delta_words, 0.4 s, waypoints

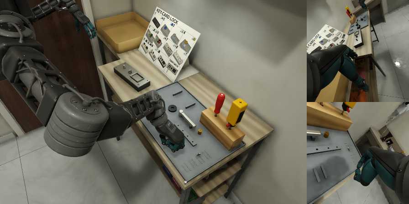R 67 719 455, -8 98 -16, 89 0 -45, 0, tips 17 35 107, 19 53 107, 7 44 64, -10 42 58. L -430 630 1224, 0 100 0, -84 0 55, 96, tips 15 12 123, 21 -106 124, 4 -106 125, -13 -107 122. Base. Camera 783, 0 71 71, 100 1 0

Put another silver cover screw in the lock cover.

R left 44 up 27 away 158 ccw 18t501505498i501497498m500499501r500500500 L away 1 B500500500
